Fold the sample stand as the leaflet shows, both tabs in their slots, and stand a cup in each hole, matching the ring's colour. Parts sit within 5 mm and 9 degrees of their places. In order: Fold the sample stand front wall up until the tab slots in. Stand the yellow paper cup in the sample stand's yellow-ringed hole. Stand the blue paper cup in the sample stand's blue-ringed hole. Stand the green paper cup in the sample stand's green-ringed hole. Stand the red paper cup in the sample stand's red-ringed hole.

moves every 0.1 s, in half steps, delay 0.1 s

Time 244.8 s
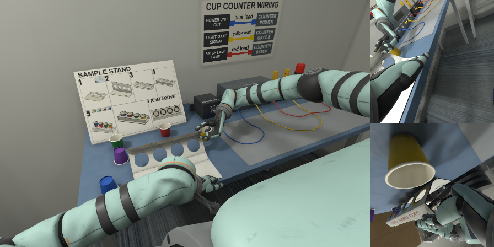C531 R511593386408499461531560426007t512525604i513553605m506537562e589546370 L511614328508599491460495408024t546413562i522380581m504371586e431578277

hold
hold
hold
Lm497512511
Rt500503500i500497500
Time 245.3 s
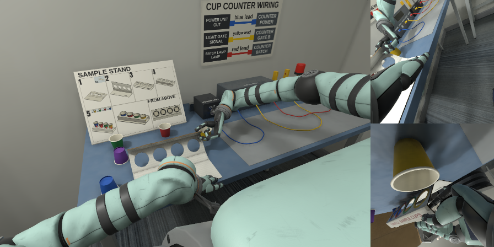C531 R511593386408498460531560426007t512525604i513553605m506537562e588547370 L511614328508599491460495408025t546413562i522380581m504371585e431578277

Rt500505500i500495500
Ri500495500
Rt500505500i501494500
Rt500504500i501494500
Rt500504500i501494499
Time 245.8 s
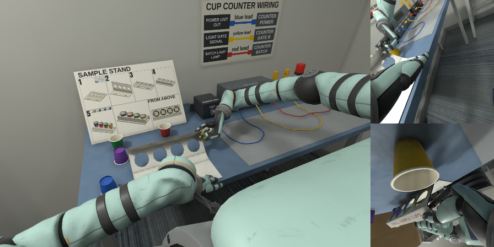C531 R511593386408498460531560426000t513530604i513548606m506537562e588547370 L511614328508599491460495408024t546413562i522380581m504371585e431578277

Rt501503499
Rt502511496i502489495m500500498
Rt503521490i504481489m500500497
Rt503525487i505477486
R501498497m500500497
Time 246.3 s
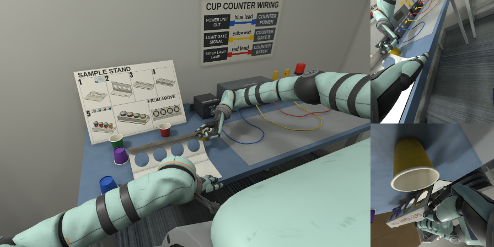C531 R511593386408498460531560426000t513533604i514543605m506537561e588547370 L511614328508599491460495408025t546413562i522380581m504371585e431578277

hold
Rt503524488m500500497
hold
hold
Rm500500498
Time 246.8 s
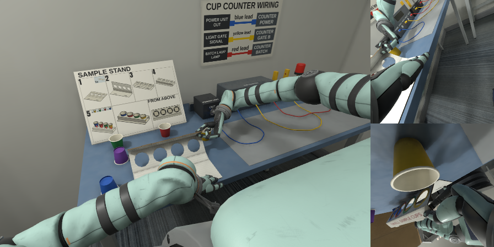C531 R511593386408498460531560426000t513533604i514543604m506537556e588547370 L511614328508599491460495408025t546413562i522380581m504371585e431578277

hold
R503498497
Rm500501498
hold
hold
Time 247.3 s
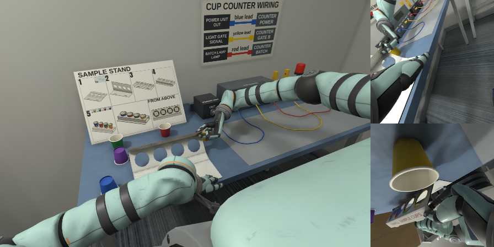C531 R511593386408498460531560426000t513533604i514543604m506537554e588547370 L511614328508599491460495408025t546413562i522380581m504371585e431578277

R503494495506500504500
R505492490513500506500
R508490487520498510500
R508490485527498512500
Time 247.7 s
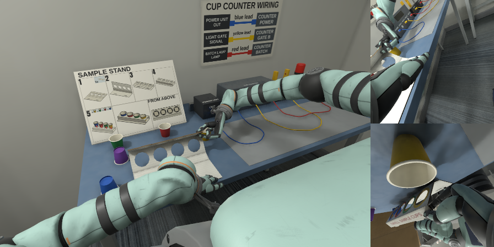C531 R511593385408498460529566431000t513533604i514543604m506538553e591546370 L511614328508599491460495408025t546413562i522380581m504371585e431578277

R509488482530498513500
R508488480529498516500 Lm497512512
R510488480528498514500
R510488480530498513500 Lm497512512
